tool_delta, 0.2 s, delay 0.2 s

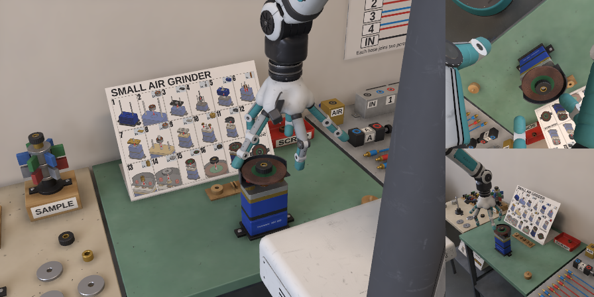R 93 497 797, 0 100 0, -35 0 94, 110, tips 0 -63 147, 112 -36 130, 37 51 147, -37 50 147, -111 -36 131. Base. Camera 775, -3 53 85, 100 5 0

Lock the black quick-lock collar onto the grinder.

R499498500501500500501t500500500i500500500m500500500r500500500l498500498
